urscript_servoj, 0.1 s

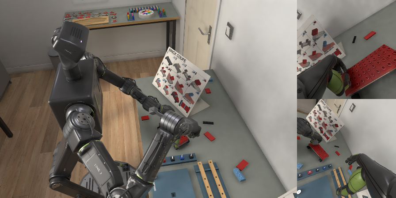R joints 55 60 -25 114 85 -91 3, 444 -268 325, 0 1 -100, 77 64 0, 84, tips 15 -3 124, 24 96 126, 6 97 126, -10 40 66, -22 39 59. L joints 36 16 -63 107 0 -106 83, 450 58 60, 3 2 -100, -91 -42 -4, 0, tips 18 -38 106, 19 -56 107, 7 -43 74, -9 -40 64, -21 -39 59. Torso joints 464. Base. Camera 260 -811 1061, 7 73 -68, 99 -14 -5
servoj([0.9661, 1.0437, -0.4285, 1.9830, 1.4854, -1.5801, 0.0447]) # right
rq_move(31) # right
set_thumb([0.015, -0.003, 0.124]) # right
set_index([0.024, 0.096, 0.126]) # right
set_middle([0.006, 0.097, 0.126]) # right
set_ring([-0.010, 0.040, 0.066]) # right
set_little([-0.022, 0.039, 0.059]) # right
servoj([0.6360, 0.2800, -1.0957, 1.8718, 0.0038, -1.8571, 1.4401]) # left
rq_move(255) # left
set_thumb([0.018, -0.038, 0.106]) # left
set_index([0.019, -0.056, 0.107]) # left
set_middle([0.007, -0.043, 0.074]) # left
set_ring([-0.009, -0.040, 0.064]) # left
set_little([-0.021, -0.039, 0.059]) # left
set_torso([0.464])
set_base([0.000, 0.000, 0.0000])

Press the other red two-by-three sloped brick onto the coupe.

servoj([0.9670, 1.0421, -0.4296, 1.9809, 1.4845, -1.5805, 0.0438]) # right
rq_move(30) # right
set_index([0.024, 0.097, 0.126]) # right
set_middle([0.006, 0.096, 0.126]) # right
set_little([-0.021, 0.039, 0.059]) # right
servoj([0.6278, 0.2805, -1.1004, 1.8596, -0.0023, -1.8420, 1.4444]) # left
rq_move(254) # left
set_thumb([0.017, -0.037, 0.106]) # left
set_index([0.018, -0.057, 0.108]) # left
set_middle([0.006, -0.044, 0.075]) # left
set_ring([-0.010, -0.040, 0.066]) # left
set_base([0.000, 0.000, 0.0002])
